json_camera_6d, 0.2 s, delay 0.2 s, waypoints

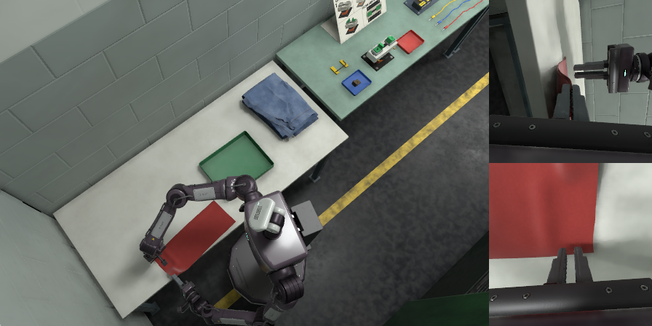R -450 479 2137, -1 36 93, -65 71 -28, 11. L -358 584 2091, -70 -58 41, 3 -60 -80, 2. Base. Camera 2206, 1 -36 -93
{"right": {"position": [-0.450, 0.479, 2.137], "rotation": [0.760, 0.608, -0.228, -0.650, 0.707, -0.281], "gripper": 0.011}, "left": {"position": [-0.358, 0.584, 2.091], "rotation": [-0.711, 0.550, -0.438, 0.033, -0.596, -0.803], "gripper": 0.002}, "base": [0.000, 0.000, 0.000]}

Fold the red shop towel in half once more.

{"right": {"position": [-0.450, 0.483, 2.152], "rotation": [0.761, 0.607, -0.228, -0.649, 0.707, -0.281], "gripper": 0.058}, "left": {"position": [-0.358, 0.585, 2.091], "rotation": [-0.708, 0.558, -0.433, 0.027, -0.591, -0.806], "gripper": 0.000}, "base": [0.000, 0.000, 0.001]}
